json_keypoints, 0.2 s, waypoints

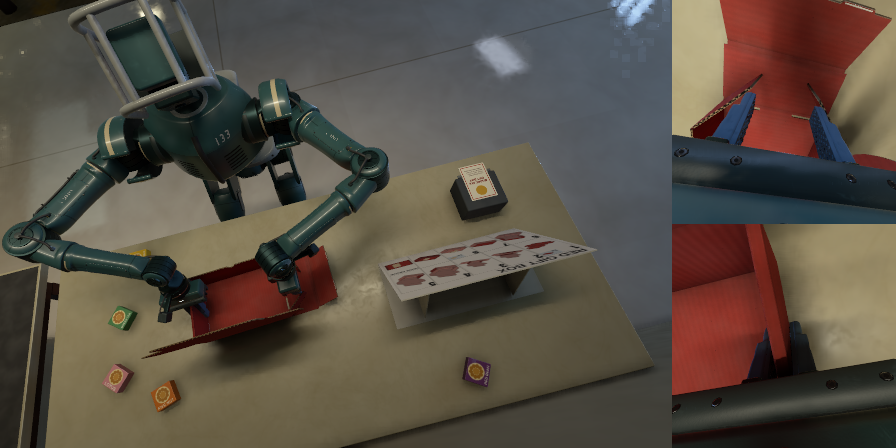R 491 -147 27, 41 4 -91, 9 -100 0, 14. L 465 145 82, 0 1 -100, 100 8 0, 61. Base. Camera 691 303 962, -38 -1 -93, 20 97 -10
{"right": {"points": [441.4, -151.9, 136.7, 489.3, -130.1, 27.5, 492.3, -164.3, 27.3]}, "left": {"points": [464.8, 144.0, 201.8, 505.4, 148.0, 81.9, 424.7, 141.4, 81.7]}, "base": [0.0, 0.0, 0.000]}

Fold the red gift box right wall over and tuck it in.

{"right": {"points": [441.5, -152.8, 145.5, 490.3, -125.9, 36.9, 494.2, -169.8, 36.7]}, "left": {"points": [465.0, 143.8, 200.9, 505.7, 147.4, 81.0, 424.7, 140.9, 80.8]}, "base": [0.0, -0.1, 0.000]}
